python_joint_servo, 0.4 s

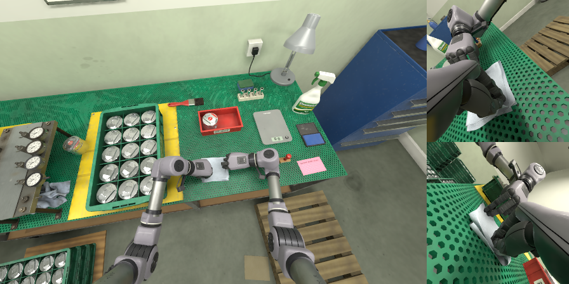R joints 19 1 58 -112 89 56, 469 -23 15, 17 53 -83, -33 82 46, 0, tips 14 47 122, 21 51 126, 5 47 125, -12 43 56, -28 40 50. L joints 2 1 98 -144 87 109, 404 68 18, 2 -1 -100, -30 95 -2, 0, tips 13 -45 122, 21 -51 126, 5 -50 126, -12 -43 55, -28 -41 50. Torso joints 433. Base. Head 6 63. Camera 222 7 766, 44 5 -89, 11 -99 0
right.servo_j([0.323, 0.020, 1.010, -1.954, 1.554, 0.978])
right.gripper.move(0.000)
right.move_thumb(0.014, 0.047, 0.122)
right.move_index(0.021, 0.051, 0.126)
right.move_middle(0.005, 0.047, 0.125)
right.move_ring(-0.012, 0.043, 0.056)
right.move_little(-0.028, 0.040, 0.050)
left.servo_j([0.027, 0.009, 1.716, -2.507, 1.511, 1.906])
left.gripper.move(0.000)
left.move_thumb(0.013, -0.045, 0.122)
left.move_index(0.021, -0.051, 0.126)
left.move_middle(0.005, -0.050, 0.126)
left.move_ring(-0.012, -0.043, 0.055)
left.move_little(-0.028, -0.041, 0.050)
torso.move(0.433)
base.move(0.000, 0.000, 0.000)
head.move(0.113, 1.108)

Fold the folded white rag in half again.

right.servo_j([0.322, 0.020, 1.010, -1.954, 1.553, 0.977])
right.move_thumb(0.020, 0.078, 0.104)
right.move_index(0.019, 0.028, 0.115)
right.move_middle(0.005, 0.030, 0.113)
left.servo_j([0.007, 0.057, 1.733, -2.459, 1.505, 1.912])
left.move_thumb(0.020, -0.079, 0.104)
left.move_index(0.019, -0.027, 0.115)
left.move_middle(0.005, -0.030, 0.113)
left.move_ring(-0.012, -0.043, 0.056)
left.move_little(-0.028, -0.040, 0.050)
